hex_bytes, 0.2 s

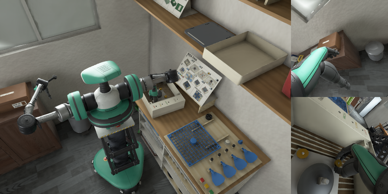R 84 1460 1283, 0 100 0, 13 0 -99, 21, tips 14 29 125, 24 64 126, 6 66 126, -10 40 66, -21 39 59. L -785 1175 1092, 0 100 0, 77 0 -64, 96, tips 15 12 123, 21 -106 124, 4 -106 125, -13 -107 122, -28 -104 102. Base. Camera 2271, 0 74 67, 100 1 0

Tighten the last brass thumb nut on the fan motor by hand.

7FD8067FD7FB807BDBF5180E8A17B87EA7D57DE80079B7D47FE8017EE8048047E9800800800800800800000800800800800800800800800800800800800800800800800800800
